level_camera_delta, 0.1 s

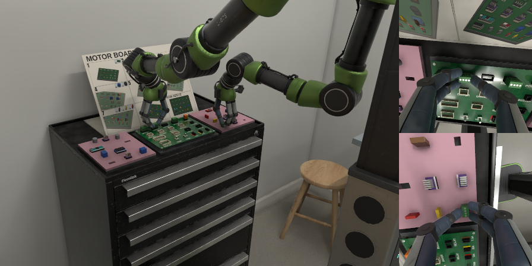R 111 557 1292, 3 100 -4, 63 -5 -77, 8, tips 0 -13 145, 12 12 146, -12 12 146. L -144 549 1247, -3 100 -5, 78 5 63, 14, tips 0 16 144, 12 -15 146, -12 -15 147. Base. Camera 593, 1 43 91, 100 -3 0

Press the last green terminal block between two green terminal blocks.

R496482500500500500492t500509497i500493498m500492497 L500495500500500500502t500502500i500498500m500499500 B500500500
